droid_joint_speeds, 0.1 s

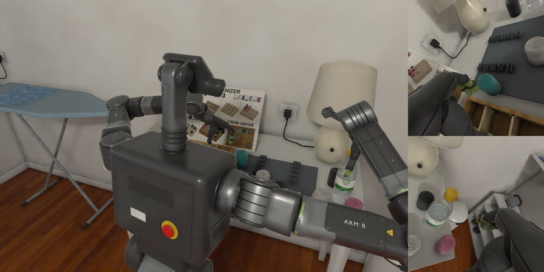R joints 65 82 -23 125 69 -105 61, 410 -415 233, -1 0 -100, 86 -50 -1, 96, tips 15 -12 123, 21 106 124, 4 106 125, -13 107 122, -28 104 102. L joints 99 48 -81 120 72 -68 39, 477 102 143, 0 0 -100, -81 59 0, 75, tips 15 -2 124, 24 -91 125, 6 -92 125, -10 -40 66, -21 -39 60. Torso joints 183. Camera -417 -391 738, 74 47 -48, 52 -85 -4

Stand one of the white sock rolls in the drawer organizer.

[0.02, -0.02, 0.00, -0.01, -0.01, -0.02, -0.01, 0.00, 0.000, 0.000, 0.000, 0.000, 0.000, 0.000, 0.000, 0.000, 0.000, 0.000, 0.000, 0.000, 0.000, 0.000, 0.000, 0.02, -0.63, 0.00, -0.08, -0.24, -0.24, 0.52, 0.22, 0.000, 0.000, 0.000, 0.000, 0.000, 0.000, 0.000, 0.000, 0.000, 0.000, 0.000, 0.000, 0.000, 0.000, 0.000, -0.003]
